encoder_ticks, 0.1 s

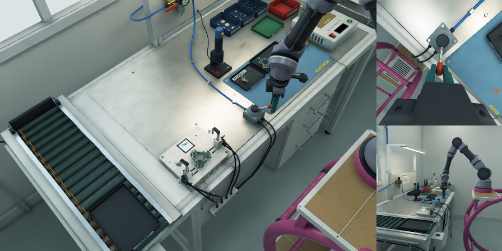R joints 15 40 13 129 -38 17 -18, 644 -128 891, 0 0 -100, 66 -75 0, 18. Camera 226 644 1923, 46 -38 -81, -69 -73 -5
2223,2498,2194,3517,1611,2239,1847,18

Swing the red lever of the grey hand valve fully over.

2224,2499,2195,3516,1611,2240,1846,34
